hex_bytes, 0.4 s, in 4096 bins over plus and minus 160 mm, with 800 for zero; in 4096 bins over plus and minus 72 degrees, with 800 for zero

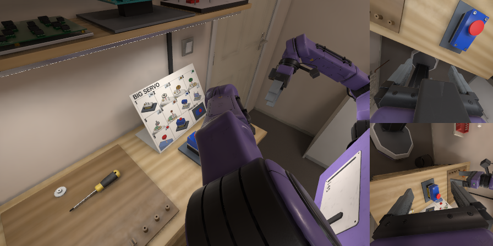R 326 377 531, -40 75 -52, -47 -66 -59, 94. L 99 466 361, 1 100 0, 52 0 86, 94. Base. Camera 1523, 0 68 73, 100 -1 0

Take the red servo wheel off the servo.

80D7F97F58008008000007F880B8037FD7FA8050009D07F97B8
